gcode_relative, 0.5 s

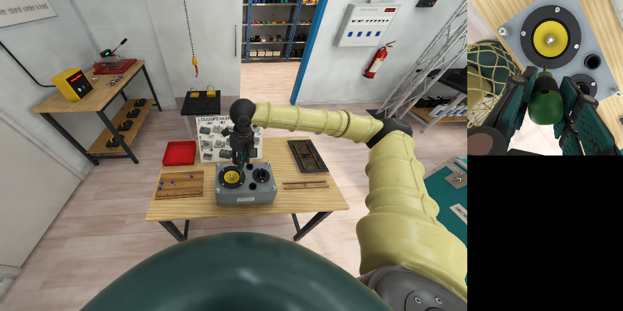R 554 -76 317, 0 -1 -100, 64 -77 0, 30. Base. Head -5 48. Camera 129 -7 824, 67 -6 -74, -9 -100 0

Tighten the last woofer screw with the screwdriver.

G91 G1 X-4.2 Y1.8 Z-0.4 A0.4 B0.3 C55.6 S0.0
